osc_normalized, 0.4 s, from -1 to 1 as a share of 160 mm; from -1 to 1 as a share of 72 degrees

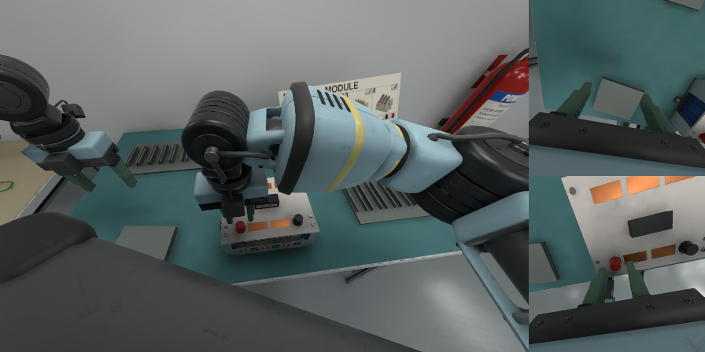R 336 120 143, 0 -1 -100, 41 -91 1, 32. L 320 427 161, -1 0 -100, 40 -92 0, 80. Base. Head 16 49. Camera 181 22 474, 63 18 -76, 28 -96 0

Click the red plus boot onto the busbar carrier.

[0.338, -0.315, 0.073, 0.028, -0.035, 0.033, 0.42, 0.000, 0.000, 0.000, 0.000, 0.000, 0.000, -0.45, 0.000, 0.000, 0.000, 0.000, 0.000]
